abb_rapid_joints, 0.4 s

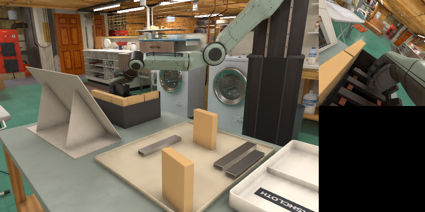R joints 61 38 54 -34 -65 58, 354 -692 59, -1 -11 -99, -36 -93 11, 8, tips 19 43 149, 31 69 150, 7 71 149, -13 52 67. Torso joints 738. Base. Camera 1277 37 370, -85 -45 -28, -46 89 -2
MoveAbsJ [60.9,38.3,54.1,-34.5,-64.8,57.9], vmax, fine, tool0;
g_MoveTo 7.8;
Set_thumb [18.8,43.1,148.7];
Set_index [31.1,69.2,150.4];
Set_middle [7.0,70.8,149.3];
Set_ring [-13.4,52.1,67.0];
Set_torso [737.6];
Set_base [0.0,0.0,0.0];

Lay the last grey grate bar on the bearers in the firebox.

MoveAbsJ [60.9,38.4,52.8,-34.8,-63.8,58.7], vmax, fine, tool0;
g_MoveTo 0.0;
Set_thumb [24.6,76.0,134.7];
Set_index [27.2,52.2,143.2];
Set_middle [6.9,57.2,142.7];
Set_ring [-13.4,52.2,67.0];
